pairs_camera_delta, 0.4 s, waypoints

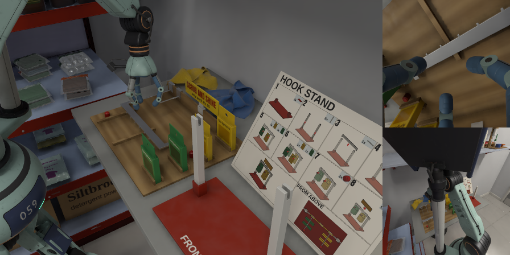R -150 -80 1082, 3 92 40, 54 -35 76, 52, tips 0 -34 147, 29 17 147, -29 17 147. Base. Camera 672, -4 -82 -58

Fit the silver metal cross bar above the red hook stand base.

position x=-15 y=+19 z=+50 rotation rx=+12.0 ry=+23.0 rz=+12.3 grip=-1 thumb thumb_x=+0 thumb_y=+0 thumb_z=+0 index index_x=+0 index_y=+0 index_z=+0 middle middle_x=+0 middle_y=+0 middle_z=+0
